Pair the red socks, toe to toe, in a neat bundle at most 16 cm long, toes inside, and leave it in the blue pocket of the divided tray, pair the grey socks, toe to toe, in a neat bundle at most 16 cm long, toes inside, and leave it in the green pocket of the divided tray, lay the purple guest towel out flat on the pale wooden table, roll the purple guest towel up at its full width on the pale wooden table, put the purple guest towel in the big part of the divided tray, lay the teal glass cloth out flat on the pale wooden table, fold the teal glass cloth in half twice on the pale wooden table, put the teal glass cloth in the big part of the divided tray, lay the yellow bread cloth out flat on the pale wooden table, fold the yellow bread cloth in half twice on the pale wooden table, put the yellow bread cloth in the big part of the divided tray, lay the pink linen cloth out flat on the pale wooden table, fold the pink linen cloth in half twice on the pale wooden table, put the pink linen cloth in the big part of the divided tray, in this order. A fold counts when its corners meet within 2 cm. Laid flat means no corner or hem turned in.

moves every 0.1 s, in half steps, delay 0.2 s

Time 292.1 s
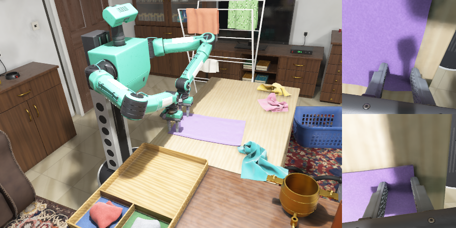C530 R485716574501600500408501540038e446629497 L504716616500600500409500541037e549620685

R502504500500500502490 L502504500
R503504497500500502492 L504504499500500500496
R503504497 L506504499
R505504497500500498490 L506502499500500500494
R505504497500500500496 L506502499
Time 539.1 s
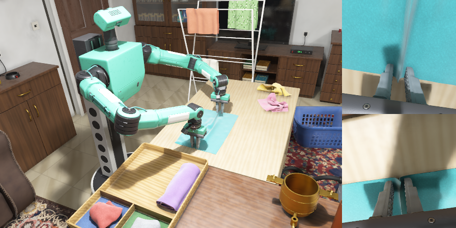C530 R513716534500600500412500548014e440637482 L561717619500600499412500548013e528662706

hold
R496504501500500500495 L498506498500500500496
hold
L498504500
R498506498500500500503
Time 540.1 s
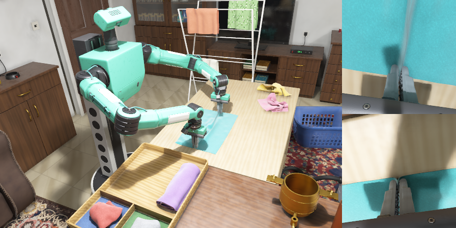C530 R513716534500600500412500548003e439637482 L561717619500600499412500548003e528662707

R496504501
hold
L496506499
hold
R498506500 L498504500
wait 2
R498496500 L498494500
R500486500 L498484500
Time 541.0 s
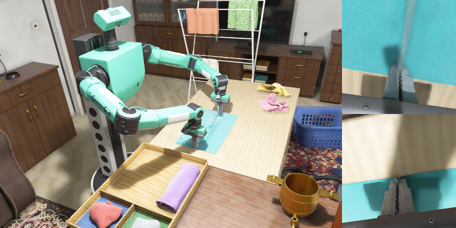C530 R513716534500600500412501548002e439637482 L561717619500600499412500548003e528662707

R502468498 L500466500502500500500
R502454498 L500454500
R503450497 L502448498
R503452497498500502500 L505450495
R509452496498500500500 L509450492500500498500
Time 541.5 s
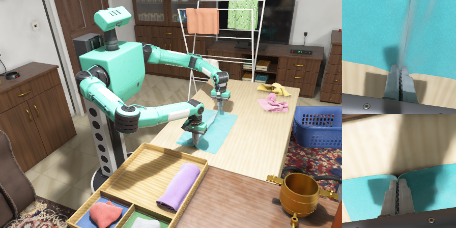C530 R514709534500600500412500548002e439633482 L562709619500600500412500548003e530659706

R511450496 L512448491499502496500
R514448491499500496500 L514444489499502496500
R518448488497500497500 L516444488499500496500
R519450486497500497500 L519448486497500497500
R521450485499500496500 L522452487497500497500
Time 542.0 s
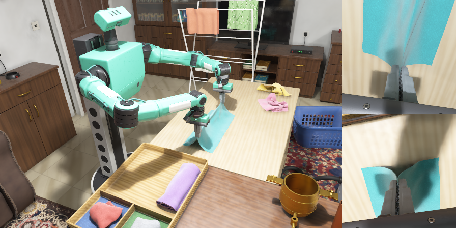C530 R517696532501600498412502548002e440627482 L565695617502600499413502549003e532655703

R523458485497500495500 L524460487497500495500
R526464486494500491500 L527466484496500491500
R530470485493500487500 L533472481493500487500
R531474483492500483500 L535474480492500483500
R521484485490500482500 L524484487490500482500
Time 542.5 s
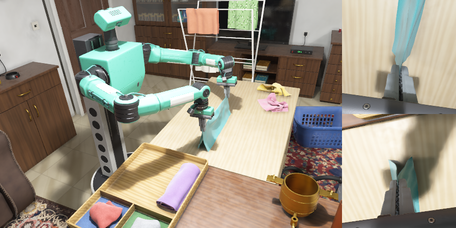C530 R524686528508600495413509548002e441622483 L573686613508600496413509549003e534651699

R509498492490500482500 L507498494490500482500
R496512499490500482500 L494512501490500482500
R487522505492500483500e488506490 L485520505490500484500
R483530506492500483500e488510490 L482526510490500484500
R482530510492500483500e488512490 L482528512490500484500
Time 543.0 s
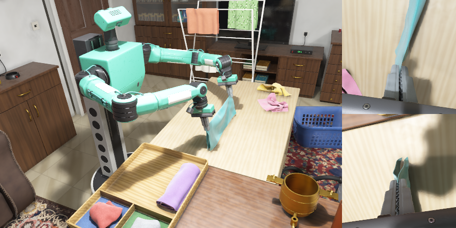C530 R527687526523596487415526546002e438622481 L575686611523596488416526547003e532652704

R478530513493500485500 L482532510493500485500
R478526511493500487500 L480530510493500487500
R477526509494500489500 L478528511494500489500
R479524509494500489500 L476524511494500489500
R478522511493500487500 L475524509494500489500
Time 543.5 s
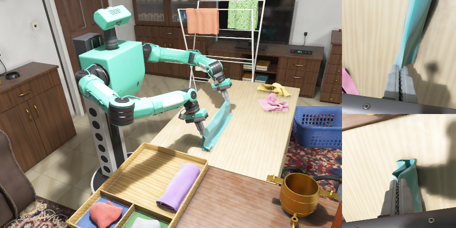C530 R522694529534592480419540544002e435625479 L570694614535592481420540545003e527655714

R476524511493500487500 L475524509493500487500
R474526512493500487500 L473524510493500487500
R476524511494500489500 L473524510494500489500
R474524512494500489500 L476522513494500489500
R472524512494500489500 L478520513493500487500
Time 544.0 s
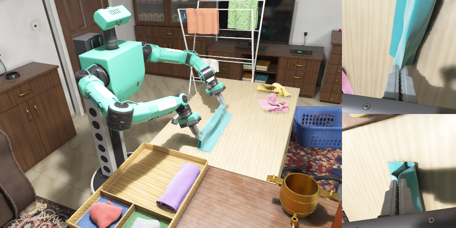C530 R516701532544586475424550541002e433629478 L564701617544586476424550542003e522658721

R474520512493500487500 L476518513493500487500
R474518512493500487500e500516500 L474516514494500489500
R474516512494500489500 L474516514496500489500e487504523
R474514512496500491500 L475518516496500491500
R474512512497500495500 L472514514496500493500
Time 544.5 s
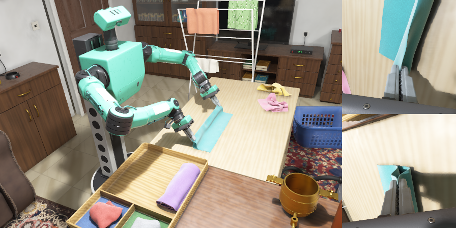C530 R510707535552580470430560538002e433634477 L558707621553580471430560539003e517660728

R472518512497500497500 L470518515497500497500
R474516514497500497500 L472512512497500497500
R473516518499500496500 L472512514499500496500
R473512516499500496500 L473510516499500496500
R470512515497500497500 L473512516497500497500
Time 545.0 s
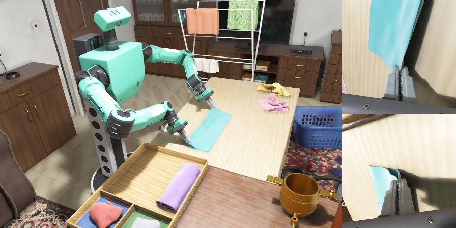C530 R504711539555577469432564537002e432639478 L552711624556577469433564537003e513660733

R470512513497500497500 L470512515497500497500
R472512512497500497500 L472510512499500496500
R478508511499500496500 L475506509499500496500
R486504509499500496500 L483502508
R491502504 L489500504
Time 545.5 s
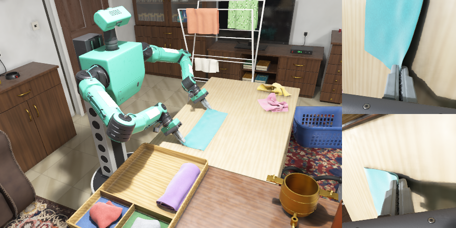C530 R497714542558575468434566536002e432643479 L545714628558575468435566536003e510660737

hold
hold
R498498500
R498498500500500500515 L500498500500500500514
R498496500500500500506 L498496500500500498506
R496494501500500500515 L498494500500500498509
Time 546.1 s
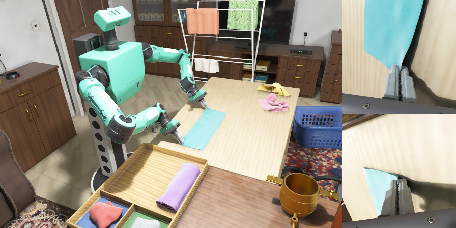C530 R496715543558575468434567536005e432644479 L544714628558575468435567536012e509660738

R494492501 L494492501498500500500
R492488502502502500512 L492488502498500502509
R481486508 L481486508500500502500
R470486515503500503503 L472484514503500503503e500482510
R472484514504496507500 L470482515503500505500
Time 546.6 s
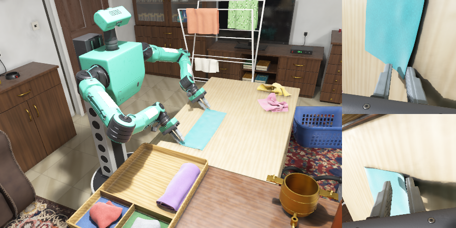C530 R494712544558575468435566537023e432643478 L543712629558575468434566536022e509658739

R482480510504492509505e497474495 L478480511506500509506
R495470505505486515500 L491470504509500514500
R505462503507480521506 L502458502510500518505
R511452502509476523500 L508448498511502522500
R511448502511476522504 L510448500513500522504
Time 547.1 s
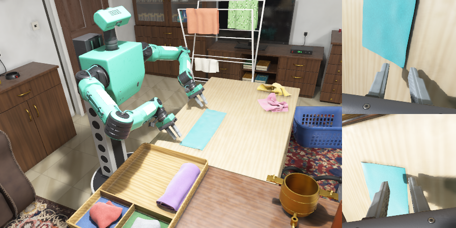C530 R491706546551582476424557532037e430635476 L539705632550582472428557539036e511653739

R511452504509474521500 L512456499510500520500
R511460506504472520500 L510468498508500519500
R512466508499470516500 L512478497505500515500
R514470509497468513500 L512482497503502512503
R513472512496468511500 L514484497503502512500
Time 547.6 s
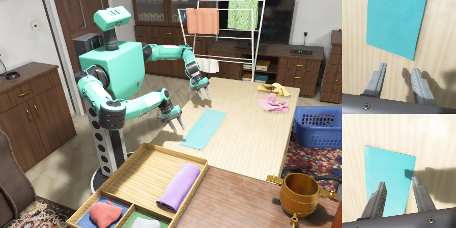C530 R495695547539592491409540514041e428623474 L542696631534592479420540544040e515651735

R512474516496468509503e515468511 L513484495503500512500
R514474517496468509500 L513486495503500512500
R516474519496468511500 L514486497500500510500
R519472521496468511500 L514486497500502510500
R519472523494466511503 L512488497503502512504
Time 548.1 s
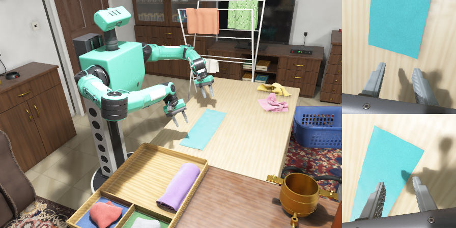C530 R499689551532595498406531486044e432615477 L546692630524595481416531545043e518650732

R520476526494466511500 L513488495503500512500
R522478528496468511500 L513488493501500512500
R525478531496468509500 L511490496501502512500
R526478533496468509500 L512490497500502510500
R524482536494468511500 L514492497502500510500
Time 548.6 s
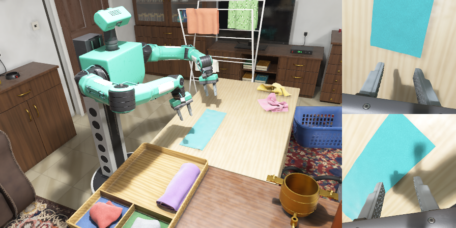C530 R506682558522598502412521457047e440611484 L550690629513597481414521547047e520650729

R522482538494468511504 L514492497503500512504
R523484542496466511500 L513492495503502512500e514496481
R523484542496468509500 L514492497501502512500
R524488544496468509500 L514492497500500510500
R526490544496468509500e546496552 L514494497503500512500
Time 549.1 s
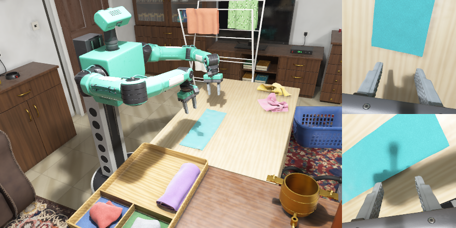C530 R513678568511599503427510432051e451609494 L554688629503598483413511548051e523650725

R527492548496468511500 L514494497503502512500
R527494548494468511503 L514496497502502510503
R521498542496474509500 L512498497502500508500
R517498531497480505500 L508496498501500506500
R507498515 L502496498501500504500
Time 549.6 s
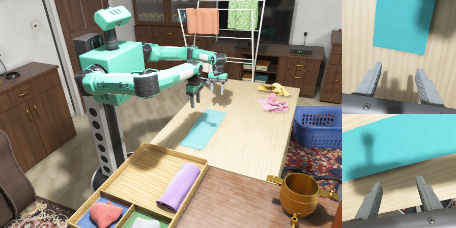C530 R520677580501600500448501415054e463609508 L558688628493599484413502548054e526650721

hold
hold
L498498500
R498500500
hold
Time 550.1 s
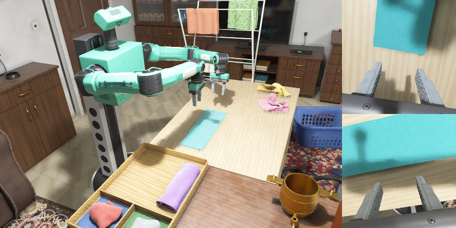C530 R521677582500600500451500413054e464609510 L559688628491598485413500549054e526650720

hold
hold
R503514495
R513534493
R523560491
R530574489
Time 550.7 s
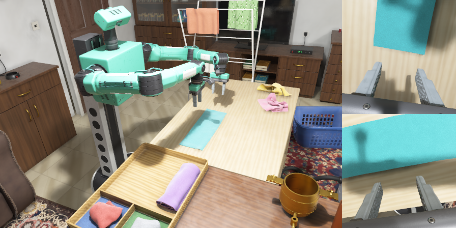C530 R523680582500600500451500413054e465611511 L559688628492598485413500548054e526650720

R530576487
R528572488500498500505
R520564490
R517560492502500498497
R511550494
